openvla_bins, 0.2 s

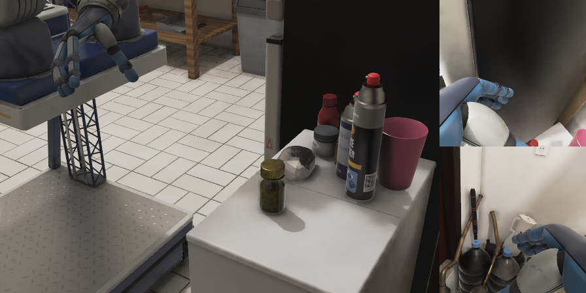R -161 -93 734, 42 89 -16, -67 19 -71, 81, tips 13 -10 103, 18 88 104, 3 89 105, -11 90 102. L 105 -384 1001, 50 83 -25, -67 19 -72, 81, tips 13 10 103, 18 -89 104, 3 -89 105, -11 -90 102. Camera 1140, -2 -88 -48

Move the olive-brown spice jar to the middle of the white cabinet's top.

141 133 136 132 119 128 243 128 131 129 128 125 129 128 125 128 128 125 128 128 128 128 128 128 128 255 128 128 128 128 128 128 128 128 128 128 128 128
